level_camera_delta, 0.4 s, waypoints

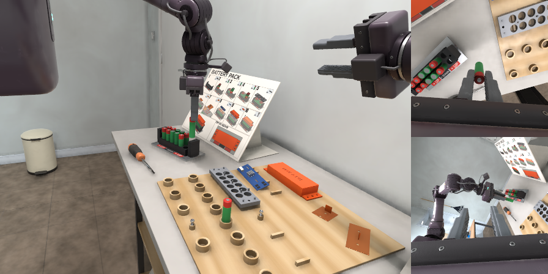R 207 21 491, -50 8 86, 41 90 15, 36. L -23 217 790, 0 100 0, 0 0 -100, 17. Base. Camera 389, 2 34 94, 100 -5 0

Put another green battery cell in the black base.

R500500501 L476516583500500500483 B500500500
